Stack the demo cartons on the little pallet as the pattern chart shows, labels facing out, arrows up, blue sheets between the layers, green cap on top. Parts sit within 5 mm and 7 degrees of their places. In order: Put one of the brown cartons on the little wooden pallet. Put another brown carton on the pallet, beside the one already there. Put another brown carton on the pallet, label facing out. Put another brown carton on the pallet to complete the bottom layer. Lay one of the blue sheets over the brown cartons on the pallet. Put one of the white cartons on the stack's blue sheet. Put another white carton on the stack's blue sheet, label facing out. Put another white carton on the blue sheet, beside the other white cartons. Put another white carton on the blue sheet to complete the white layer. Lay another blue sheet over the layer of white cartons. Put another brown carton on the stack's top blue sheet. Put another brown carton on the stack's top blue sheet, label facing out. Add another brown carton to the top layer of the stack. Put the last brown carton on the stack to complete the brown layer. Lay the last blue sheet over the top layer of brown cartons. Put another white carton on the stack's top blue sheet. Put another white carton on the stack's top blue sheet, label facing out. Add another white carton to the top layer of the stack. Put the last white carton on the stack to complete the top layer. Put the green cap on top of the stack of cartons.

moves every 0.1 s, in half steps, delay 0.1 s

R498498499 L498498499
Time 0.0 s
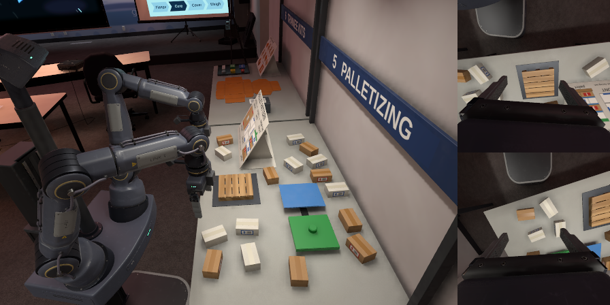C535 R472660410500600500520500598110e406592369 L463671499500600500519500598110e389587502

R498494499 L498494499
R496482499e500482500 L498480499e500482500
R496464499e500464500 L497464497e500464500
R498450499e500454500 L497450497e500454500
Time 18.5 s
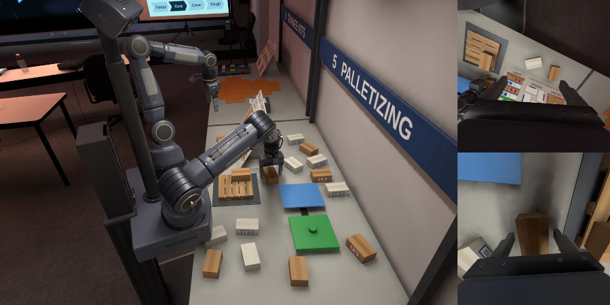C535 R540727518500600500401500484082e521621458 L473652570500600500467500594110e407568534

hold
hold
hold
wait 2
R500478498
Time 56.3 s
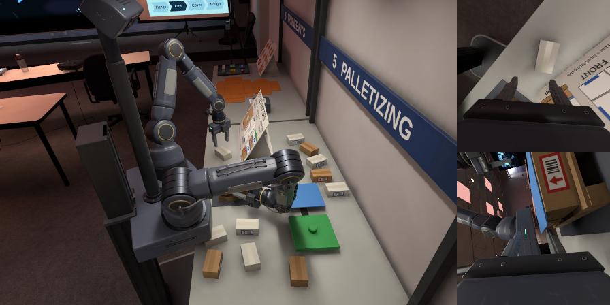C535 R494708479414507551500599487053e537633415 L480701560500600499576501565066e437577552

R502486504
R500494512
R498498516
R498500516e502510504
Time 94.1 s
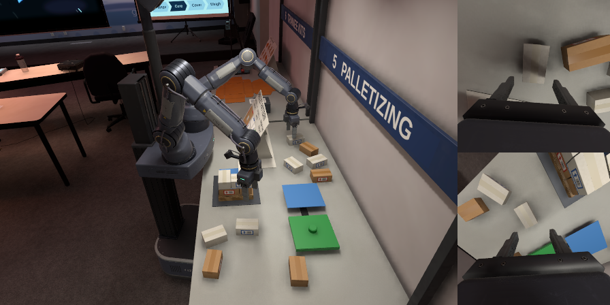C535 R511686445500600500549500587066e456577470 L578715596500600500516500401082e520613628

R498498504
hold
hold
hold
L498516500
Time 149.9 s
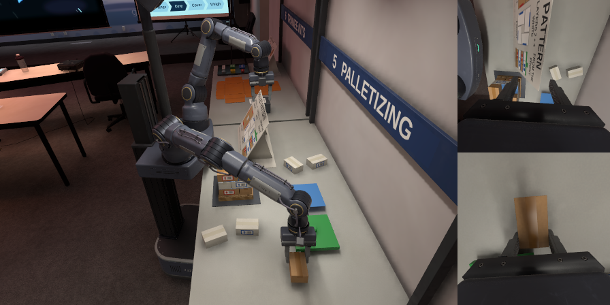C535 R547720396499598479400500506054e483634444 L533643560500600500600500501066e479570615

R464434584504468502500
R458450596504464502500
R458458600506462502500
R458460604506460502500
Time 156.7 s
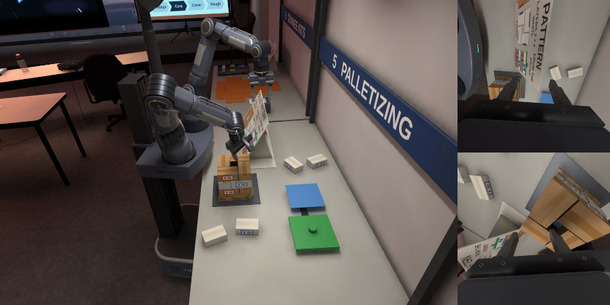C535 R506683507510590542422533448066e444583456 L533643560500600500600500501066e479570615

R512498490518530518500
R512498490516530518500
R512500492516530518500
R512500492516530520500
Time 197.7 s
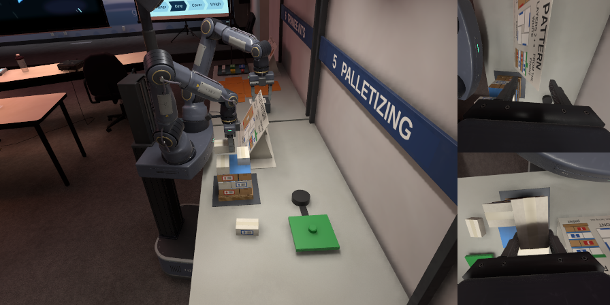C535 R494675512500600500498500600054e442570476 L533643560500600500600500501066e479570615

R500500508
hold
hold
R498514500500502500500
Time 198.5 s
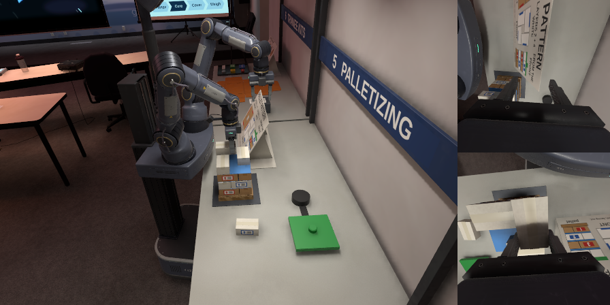C535 R495682515500600500500500600054e450572475 L533643560500600500600500501066e479570615

R500522496
R502514496
R502512496500500500514
R502506498500500500512
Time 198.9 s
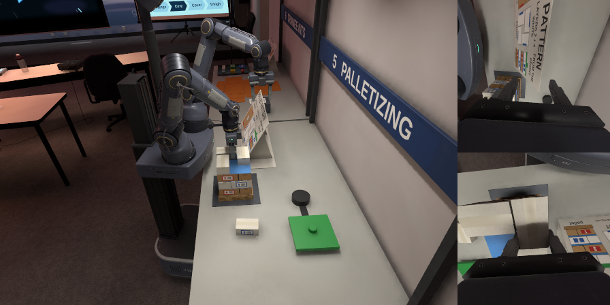C535 R495688514500600500499500600054e455574475 L533643560500600500600500501066e479570615

hold
hold
hold
hold
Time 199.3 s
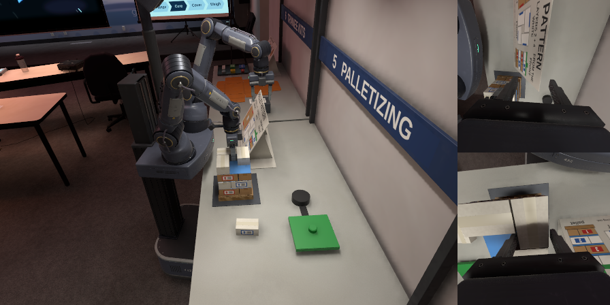C535 R496688514500600500500500600066e456575475 L533643560500600500600500501066e479570615

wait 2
R498480500
R498460498
R498440490
R498432476498502500500
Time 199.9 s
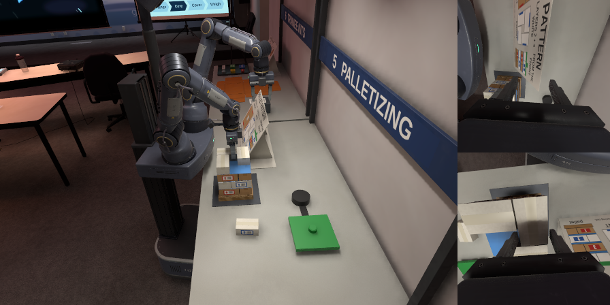C535 R496685514500600500500500600066e452573475 L533643560500600500600500501066e479570615

R502446442498504500500
R504468408500504500516
R504492390500504500500
R502510388500504500500
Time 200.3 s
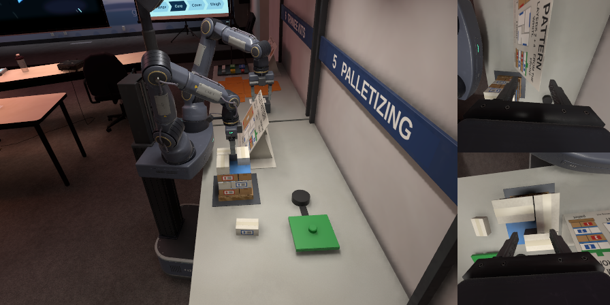C535 R496674502500600500502500600066e438570475 L533643560500600500600500501066e479570615

R502528392498506500500
R502540394
R504550402498504500500
R502562404500504500500
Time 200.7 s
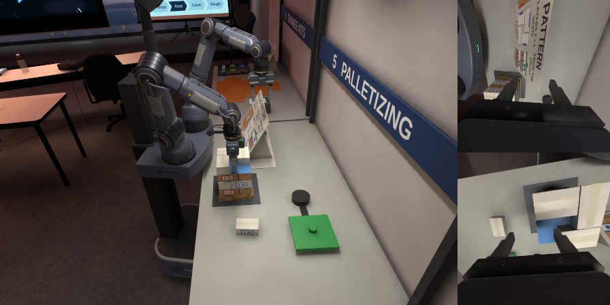C535 R497679479500600500505500600082e436571473 L533643560500600500600500501066e479570615

R502570412500504500500
R502576416498504500500e544538448
R502580422
R502580426498504498500
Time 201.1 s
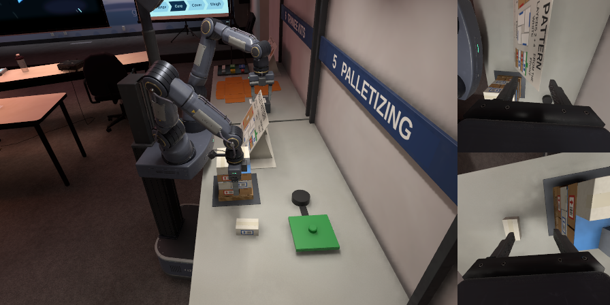C535 R498693460500600500508500600082e445577464 L533643560500600500600500501066e479570615

R502580428
R502574436498502500500
R502556452498502500500
R502534470
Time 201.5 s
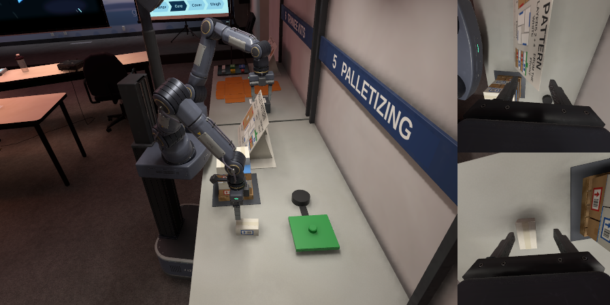C535 R499710444500600500510500600082e453588453 L533643560500600500600500501066e479570615

R500514488
hold
R498498502
hold
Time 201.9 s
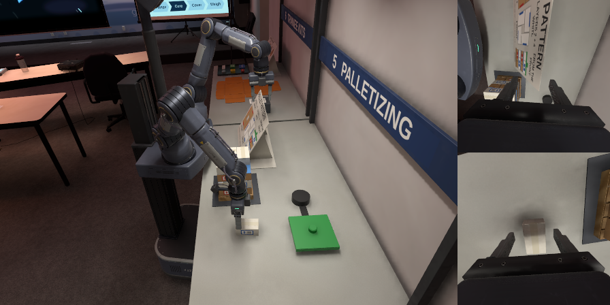C535 R499715440500600499510501599082e455592450 L533643560500600500600500501066e479570615

R498502502
R500516502
R500534502
R498546502
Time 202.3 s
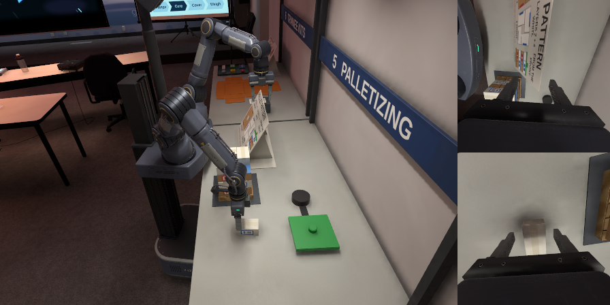C535 R499717440500600499510501599082e456592450 L533643560500600500600500501066e479570615

R498548502502500500500
R498536502
R498522502500500500462
R498512502
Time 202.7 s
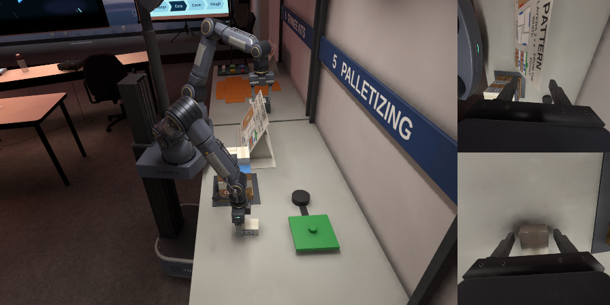C535 R499726440500600500510500599082e461599447 L533643560500600500600500501066e479570615

R500504502
hold
hold
R498498502
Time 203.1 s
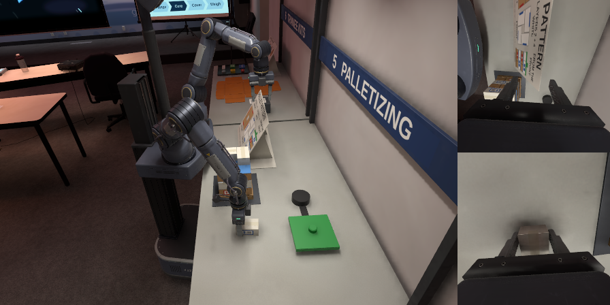C535 R499728440500600500510500599055e462600447 L533643560500600500600500501066e479570615

hold
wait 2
R498480502
R498460504
R498432512
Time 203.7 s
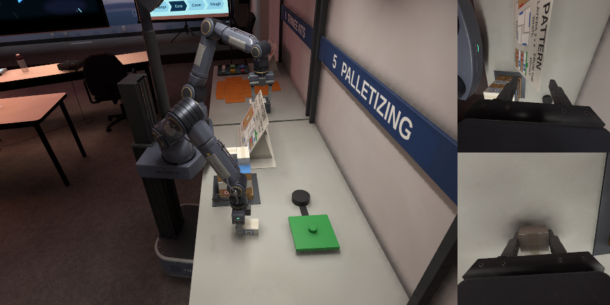C535 R499726440500600500510500599054e461599447 L533643560500600500600500501066e479570615

R498412526
R498406548500498500500
R496414568500496500500e460444544
R496426582500494500500
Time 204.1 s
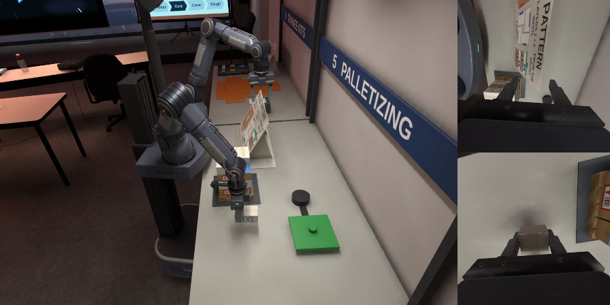C535 R499710445500600500510500600054e454588454 L533643560500600500600500501066e479570615

R494432586500494500500
R494436590500494500500
R496436590502494500500
R496436590502494500500
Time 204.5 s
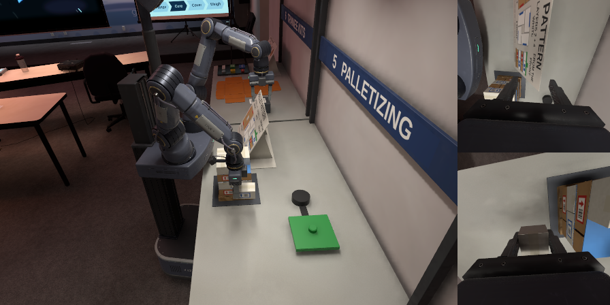C535 R498695463500600499506501600054e446577464 L533643560500600500600500501066e479570615

R494434590
R494438584500496500500
R496444578500494500500
R498458558
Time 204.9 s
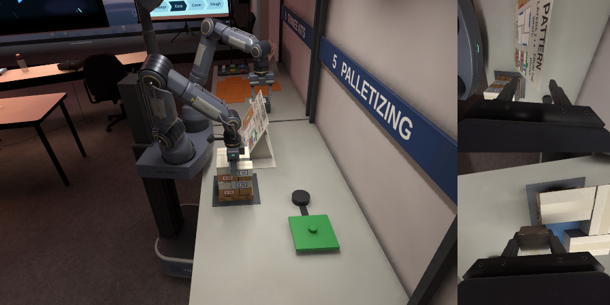C535 R497682481500600499502501600054e438572472 L533643560500600500600500501066e479570615

R498474538502498500500
R498488518
hold
hold
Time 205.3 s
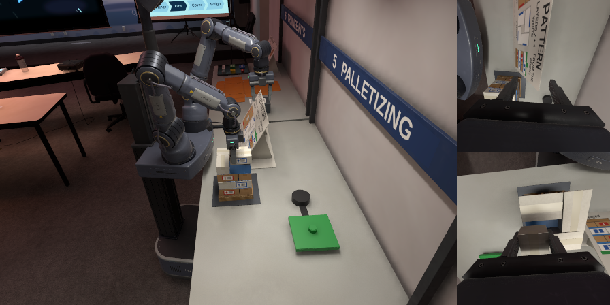C535 R496676490500600500500500600054e436570474 L533643560500600500600500501066e479570615

R498498500
R498500502
R498512502
R498528500
R498542500
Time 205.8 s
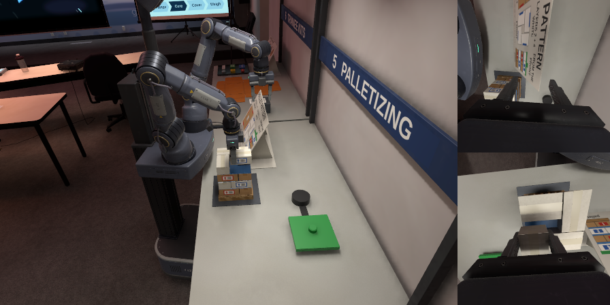C535 R497677490500600500500500600054e436570474 L533643560500600500600500501066e479570615

R498544500
R496536504
R492524506
R492514506
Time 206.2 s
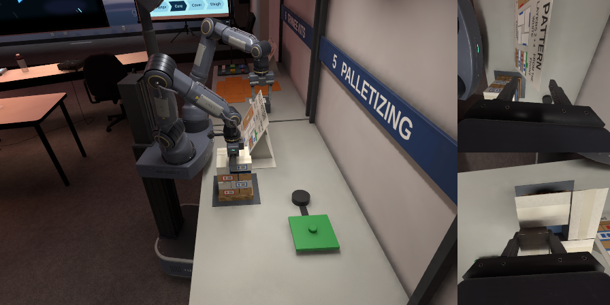C535 R496686490500600500500500600054e443572472 L533643560500600500600500501066e479570615

R494512504500498500515
R496506504500498500512
R498502502
hold
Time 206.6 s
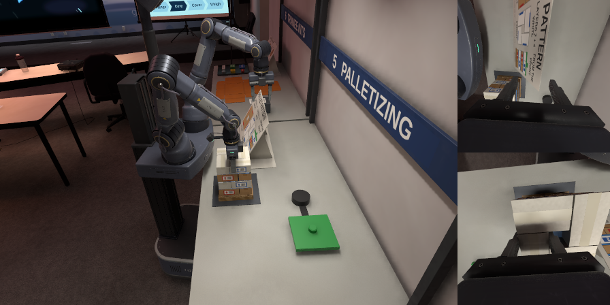C535 R495689491500600500499500600054e445573471 L533643560500600500600500501066e479570615

hold
hold
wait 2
R498480502
R500458500
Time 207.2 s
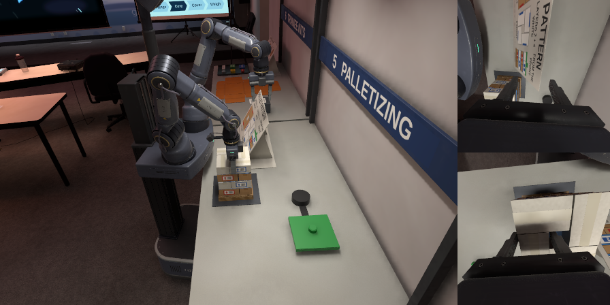C535 R495689491500600500499500600066e445573471 L533643560500600500600500501066e479570615

R506438494
R518432482500500498496
R544446460500500496500
R568470438500500494500
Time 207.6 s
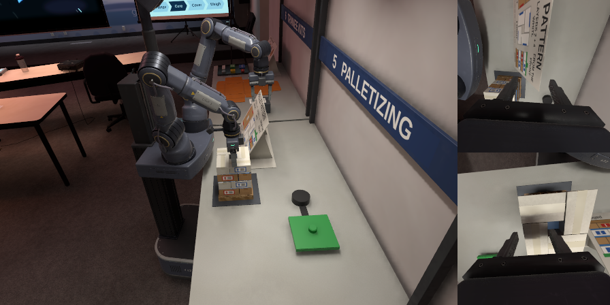C535 R497677489501600500499500600066e437570474 L533643560500600500600500501066e479570615

R582496426500500494506
R584514424498502492500e556528462
R582526426498500492500
R580534426498500492500
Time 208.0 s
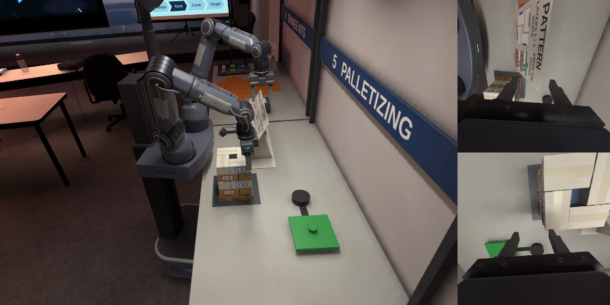C535 R513675475505600500499500600062e445574469 L533643560500600500600500501066e479570615

R578542430498500492500
R576546432500500490500
R576548432500500490500
R576550430498500492500
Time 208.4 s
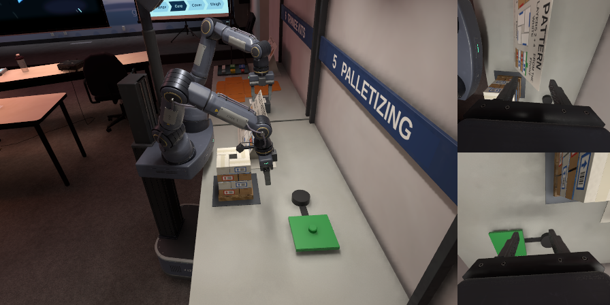C535 R530683460510600501499499600062e458583461 L533643560500600500600500501066e479570615

R576552432498500492500
R574554434498500492500
R576554432498500492500
R574552436498500492500
